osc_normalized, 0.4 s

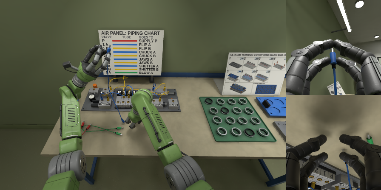R 557 48 66, 19 18 -97, -69 73 -1, 21, tips 19 -19 147, 18 18 147, -18 19 146, -18 -19 147. L 611 154 472, 23 -68 69, -93 -37 -6, 0, tips 18 6 146, 18 -6 146, -18 -12 146, -18 13 146. Base. Head 0 46. Camera 115 1 741, 70 0 -72, 0 -100 0

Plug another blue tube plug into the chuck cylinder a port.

[-0.022, 0.134, -0.115, -0.017, 0.025, 0.152, 0.67, 0.000, 0.000, 0.000, 0.000, 0.000, 0.000, 0.000, 0.000, 0.000, 0.000, 0.000, 0.000, 0.000, 0.002, 0.000, 0.000, 0.000, 0.000, 0.99, 0.000, 0.000, 0.000, 0.000, 0.000, 0.000, 0.000, 0.000, 0.000, 0.000, 0.000, 0.000, 0.000, 0.000, 0.000, 0.000, 0.000]
